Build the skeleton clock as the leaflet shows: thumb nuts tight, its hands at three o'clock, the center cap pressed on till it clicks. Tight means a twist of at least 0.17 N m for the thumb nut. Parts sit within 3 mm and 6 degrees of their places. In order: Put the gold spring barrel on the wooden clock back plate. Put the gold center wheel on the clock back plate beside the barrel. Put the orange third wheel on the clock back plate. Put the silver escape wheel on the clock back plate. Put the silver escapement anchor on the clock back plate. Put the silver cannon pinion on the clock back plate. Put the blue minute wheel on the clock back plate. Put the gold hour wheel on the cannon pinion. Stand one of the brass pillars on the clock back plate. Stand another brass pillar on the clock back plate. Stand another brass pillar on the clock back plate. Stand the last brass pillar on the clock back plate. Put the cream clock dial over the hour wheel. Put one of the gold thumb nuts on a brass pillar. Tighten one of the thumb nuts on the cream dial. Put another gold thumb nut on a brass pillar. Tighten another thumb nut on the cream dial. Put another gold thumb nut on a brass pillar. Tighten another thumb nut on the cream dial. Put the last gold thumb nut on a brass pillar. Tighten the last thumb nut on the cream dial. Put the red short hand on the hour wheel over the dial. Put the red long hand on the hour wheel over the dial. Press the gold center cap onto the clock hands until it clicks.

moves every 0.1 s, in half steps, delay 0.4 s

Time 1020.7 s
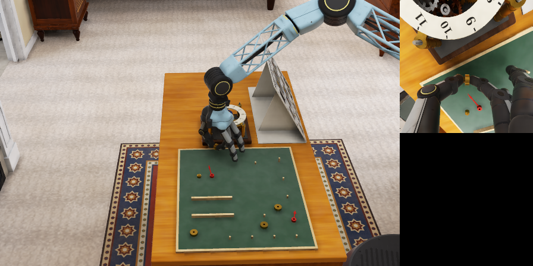C537 R510786602499600502587502451008t500483675i530595676m500514677r470595677e605656627

R525512445
R516520457
R511524475
R504522488
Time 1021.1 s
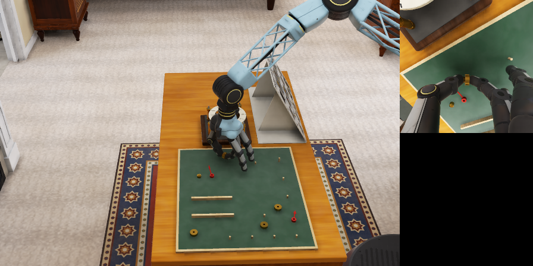C537 R518786589498600502587502451008t500483675i530595676m500514677r470595677e605650623

R500520496
R496516498
R497510499
hold
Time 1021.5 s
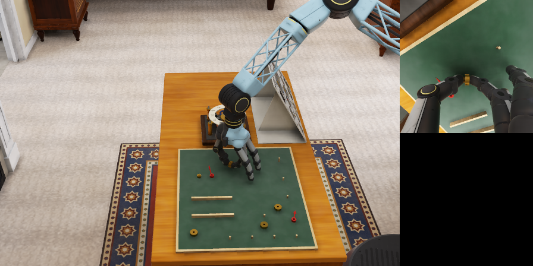C537 R522789581499600501587502451008t500483675i530595676m500514677r470595677e604650621

hold
hold
hold
R498506501t500503499m500494498
